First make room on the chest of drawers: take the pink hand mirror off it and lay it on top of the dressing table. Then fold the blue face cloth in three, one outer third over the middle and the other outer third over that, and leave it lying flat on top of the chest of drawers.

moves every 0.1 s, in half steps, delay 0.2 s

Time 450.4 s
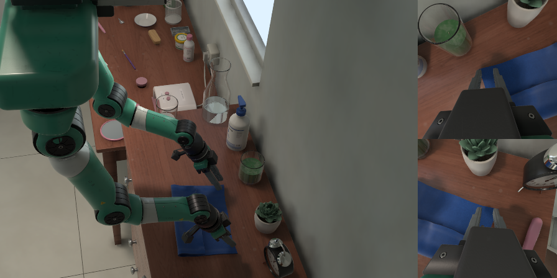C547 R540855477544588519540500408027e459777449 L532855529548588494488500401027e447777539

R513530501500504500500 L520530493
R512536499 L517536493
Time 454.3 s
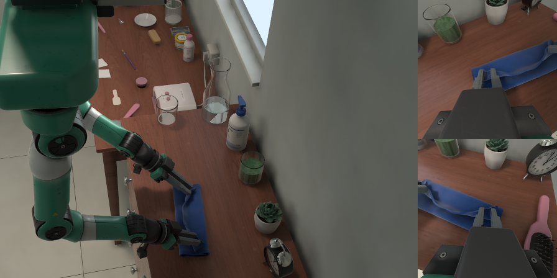C547 R514856476568566532543500410015e425779438 L508856521574566487482500402015e414780545

R485504472 L479504522
R468504466500498500500 L462504522500502500500
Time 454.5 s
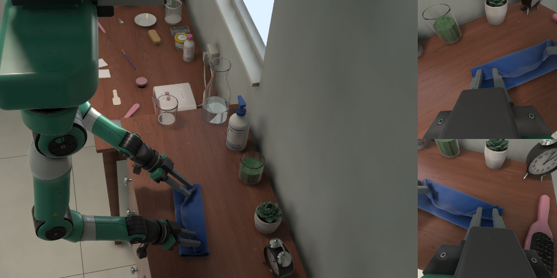C547 R514856475568566532543500410024e425779438 L508856522574566486481500402024e414780545

R455502468500498500505 L448504520500502500505
R445490471500496500500 L439490514500504500500
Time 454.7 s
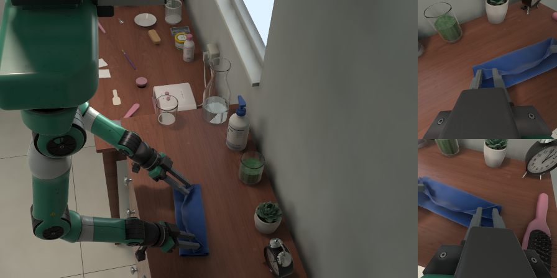C547 R512856473567566533543500410024e423779439 L505856524574566486481500402024e412780545

R444472473500496500514 L438472512500504500514
R452438478 L445438509
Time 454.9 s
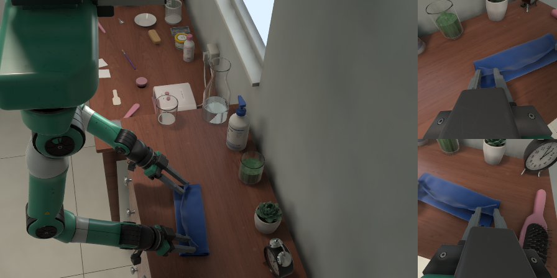C547 R508856470567566533544500410029e419778439 L501856525574566485480500402029e408779546

R461410483500498500507 L457410509500502500507
R471404486 L469404505
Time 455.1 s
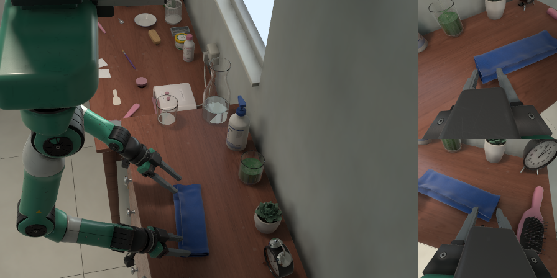C547 R504853468567566534545500411043e413776439 L496853526573566484479500402043e402777547

R479416491 L478416503
R488444494 L487444502
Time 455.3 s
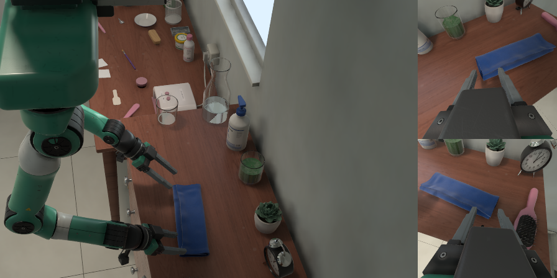C547 R501845467566567534546500411049e407774439 L493845526573566484479500402050e395775548

R495470496
hold
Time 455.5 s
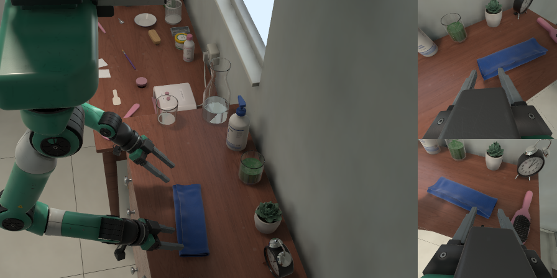C547 R499839467566567534546500411049e403772440 L492839526573566484479500402050e392773549

hold
hold
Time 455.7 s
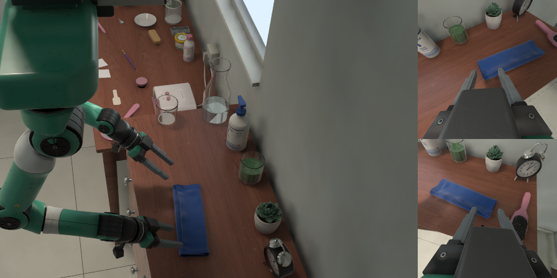C547 R499838466566567534546500411049e403772440 L491838527573566484479500402050e391773549

hold
hold
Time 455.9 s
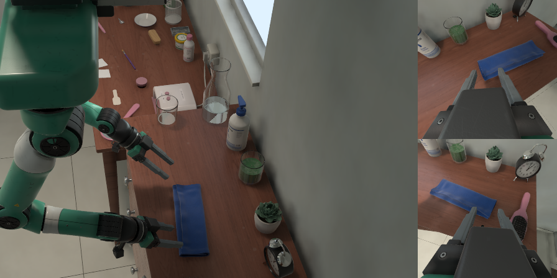C547 R499838466566567534546500411049e403772440 L491838527573566484479500402050e391773549

hold
hold
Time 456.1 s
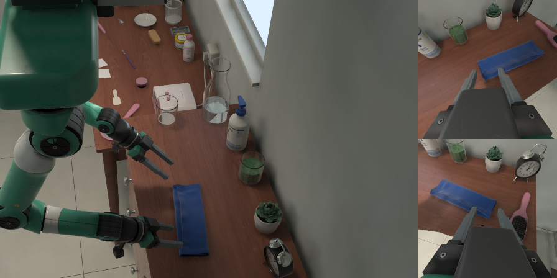C547 R499838466566566534546500411049e403772440 L491838527573566484479500402050e391773549

hold
hold
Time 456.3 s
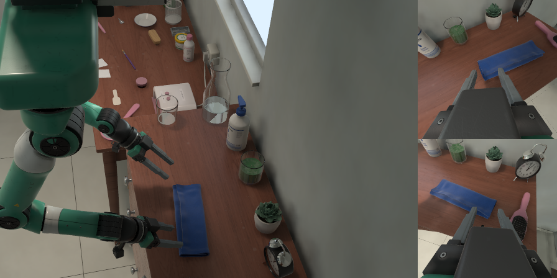C547 R499838466566566534546500411049e403772440 L491838527573566484479500402050e391773549

hold
hold
